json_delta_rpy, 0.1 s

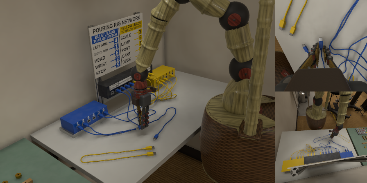R 482 84 59, 0 -1 -100, 92 -39 0, 14. Base. Camera -66 1212 864, 40 -80 -44, -90 -42 -6

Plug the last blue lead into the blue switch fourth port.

{"arm": {"position": {"x": 7.6, "y": 4.4, "z": 1.1}, "rotation": {"roll": -0.1, "pitch": 0.1, "yaw": -3.5}, "grip": 0.06}}
